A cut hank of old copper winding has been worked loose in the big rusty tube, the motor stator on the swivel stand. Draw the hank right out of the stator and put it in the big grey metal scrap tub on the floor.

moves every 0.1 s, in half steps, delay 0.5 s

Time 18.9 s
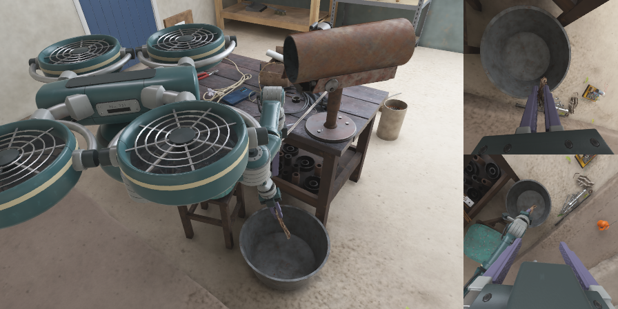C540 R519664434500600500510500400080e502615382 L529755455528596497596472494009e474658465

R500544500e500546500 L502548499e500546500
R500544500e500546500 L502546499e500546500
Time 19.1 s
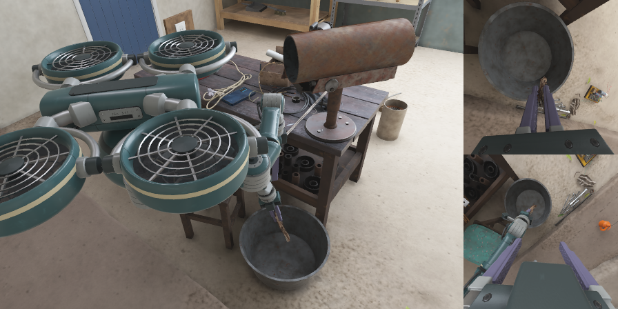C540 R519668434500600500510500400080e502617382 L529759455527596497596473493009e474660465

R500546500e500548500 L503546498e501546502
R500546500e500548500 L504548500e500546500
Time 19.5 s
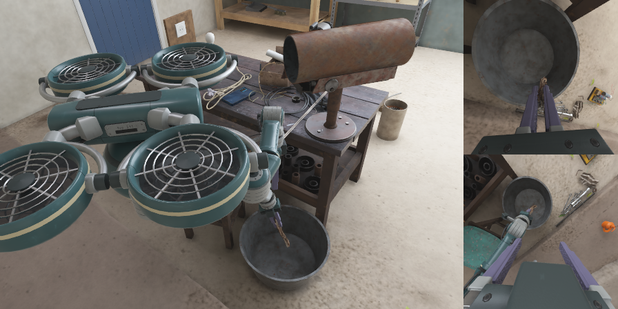C540 R519678434500600500510500400080e502627382 L529769455527596497596472493009e474670465

R500548500e500548500 L502550499e500546500
R500546500e500548500 L503548498e500546500
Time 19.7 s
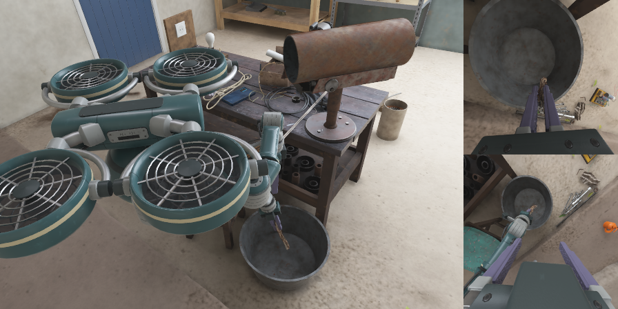C540 R519683434500600500510500400080e502632382 L529774455527596497596473493009e474675465

R500546500e500546500 L504546500e501546502
R500548500e500548500 L503548501e500546500
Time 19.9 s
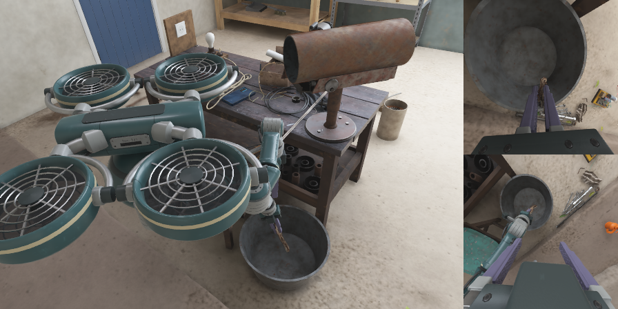C540 R519688434500600500510500400080e502637382 L529779455527596497596472493009e474680465

R502550499e500550500 L503552501e498548501
R500548500e500548500 L502550499e498548501
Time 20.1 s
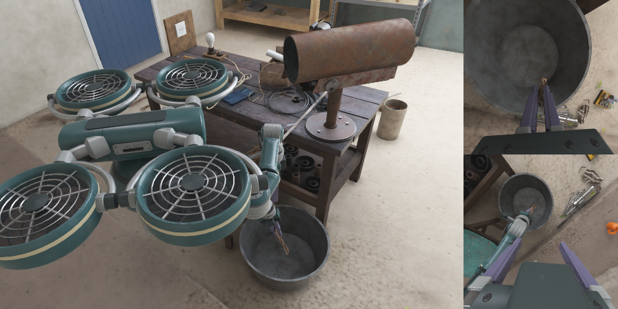C540 R519693434500600500510500400080e502642382 L529784455527596497596472493009e474685465

R500548500e500546500 L502548499e500546500
R501546502e500546500 L502548499e500546500
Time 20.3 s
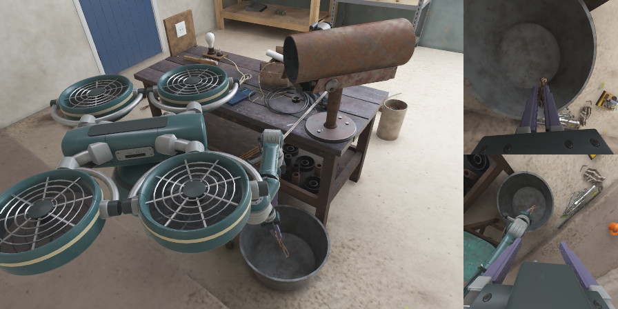C540 R519699434500600500510500400080e502650382 L529790454527596497596473493009e474693465

R503544501e500546500 L502546499e499546503
R500538500e500544500 L503540501e497554523
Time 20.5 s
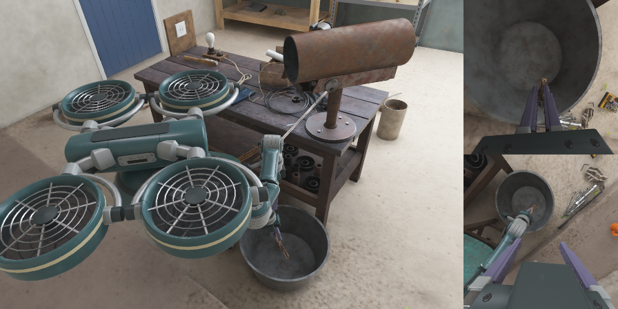C540 R519703434500600500510500400080e502652382 L529794455527596497596473493009e474695465

R500534500e500540500 L503532501e494556538
R500526500e500530500 L504524503e494540526
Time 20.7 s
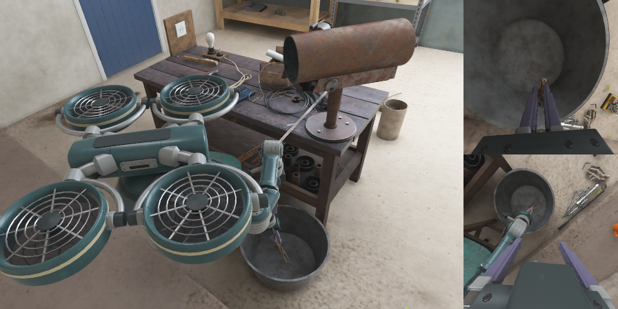C540 R519708434500600500510500400080e502657382 L529799455527596497596473493009e474700466

R501520502e500520500 L501520502e498524508
R500512500e500512500 L502512499e501510497
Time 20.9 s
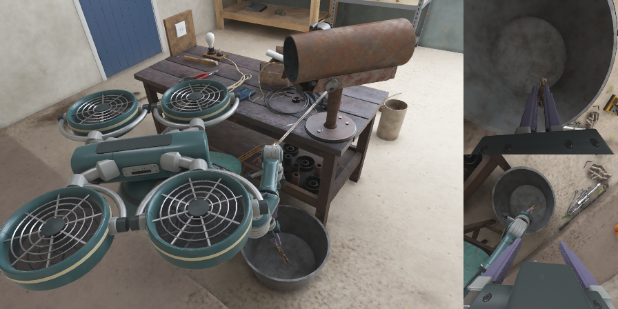C540 R519712434500600500510500400080e502662382 L529804455527596497596473493009e474705465

Le501504497
hold
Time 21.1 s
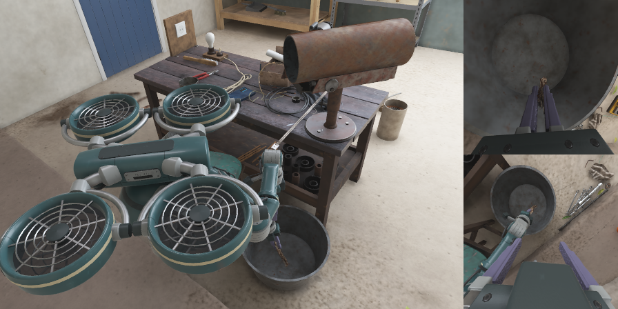C540 R519717434500600500510500400080e502669382 L529808454527596497596473493009e473714469

hold
hold
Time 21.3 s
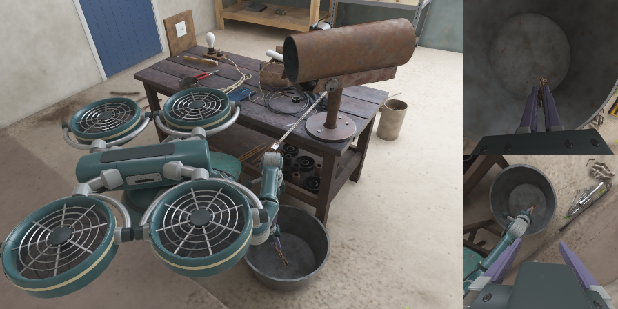C540 R519719434500600500510500400080e502671383 L529810455527596497596473493009e473716470

L486510503499502503500
L469522506500502504500
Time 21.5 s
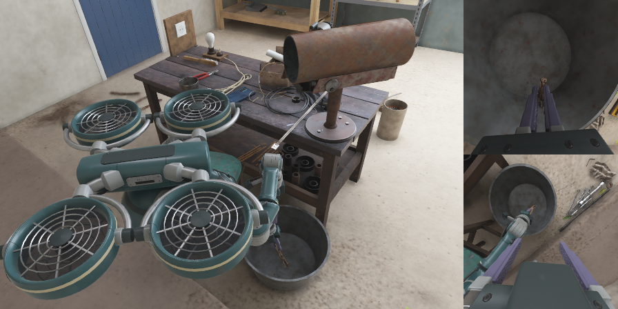C540 R519720434500600500510500400080e502671383 L529811455527596497596473493009e473717470

L455532509501500506500
L448534509500500509500
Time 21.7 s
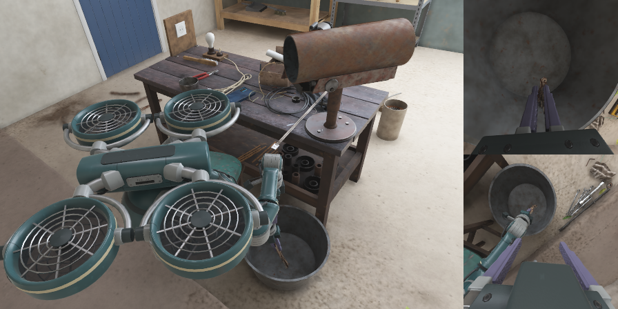C540 R519720434500600500510500400080e502671383 L529811455527596497596473493009e473717470

L454530508500502509500
L467522507
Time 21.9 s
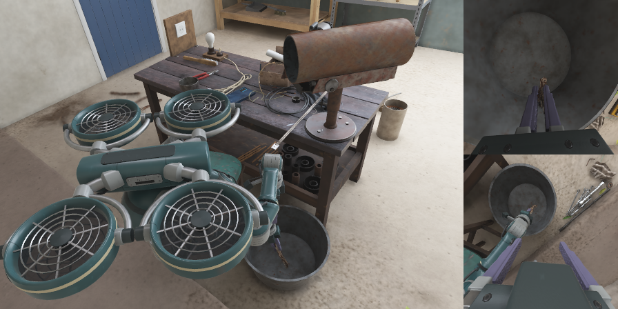C540 R519720434500600500510500400080e502671383 L529811455527596497596473493009e473717470

L483512503499500503500
hold
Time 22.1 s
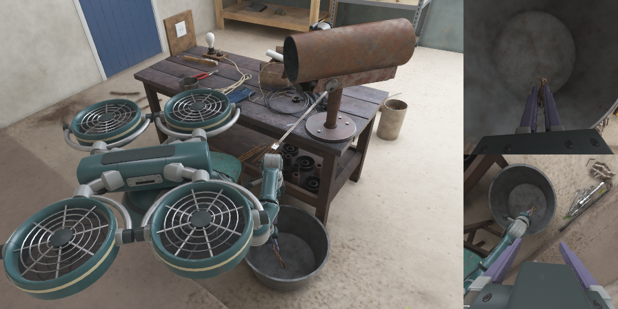C540 R519720434500600500510500400080e502672383 L524815456524597497597476493009e471719472

hold
hold
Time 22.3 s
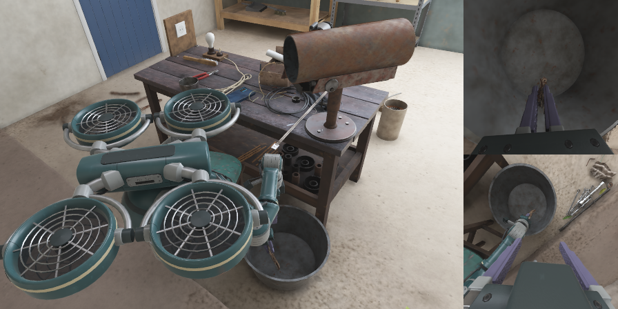C540 R519720434500600500510500400080e502672383 L519818456521598497597478492009e470720472

hold
L500500500500500500540
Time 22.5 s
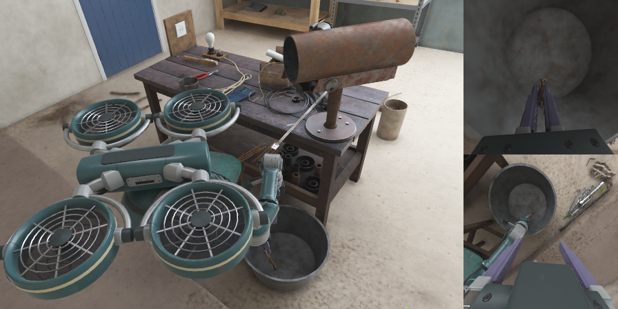C540 R519720434500600500510500400080e502672383 L516820457520598497598480492009e468721473

L500500500500500500540
L500500500500500500540
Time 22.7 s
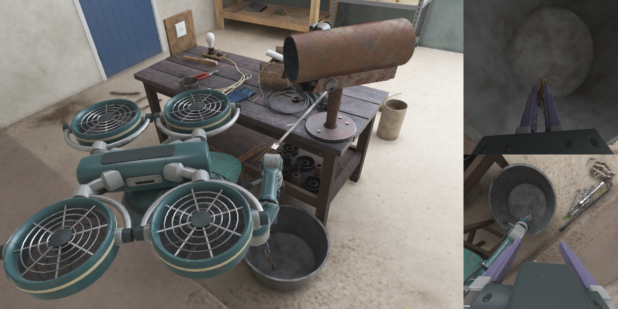C540 R519720434500600500510500400080e502672383 L516820457520598497598480492009e468721473

L501500502500500500540
L501500502500500500534
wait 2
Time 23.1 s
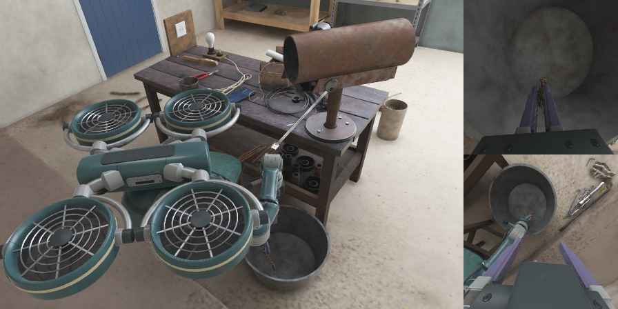C540 R519720434500600500510500400080e502672383 L516820457520598497598480492009e468721473

hold
L503498498
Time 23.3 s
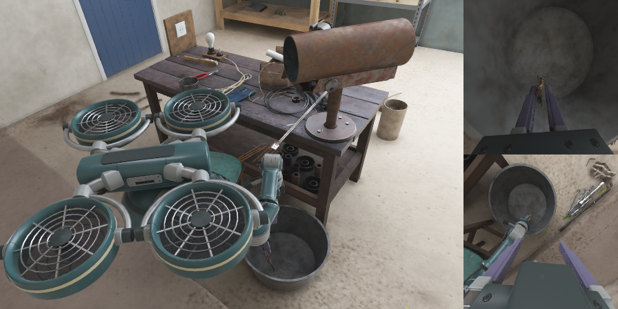C540 R519720434500600500510500400080e502672383 L516820457520598497598480492022e468721473

L518486495501500497500
L536470491500500496500
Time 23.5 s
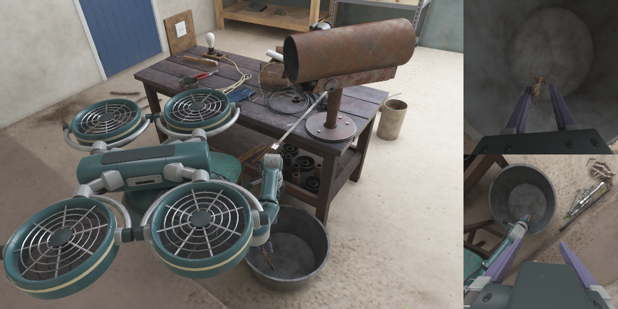C540 R519720434500600500510500400080e502672383 L516820457519598497598480492040e468721473

L558452488500500491500
L572440485499500489500
